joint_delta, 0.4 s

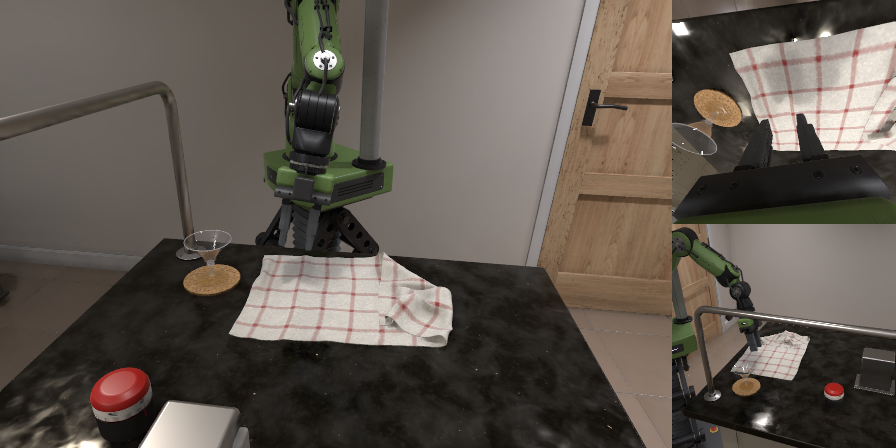R joints -58 42 2 99 14 26 1, 312 384 982, 27 9 -96, -76 63 -15, 35. Torso joints 278. Camera 683 976 1340, -55 -72 -42, -79 61 1

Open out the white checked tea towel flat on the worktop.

R454571529359493512503506
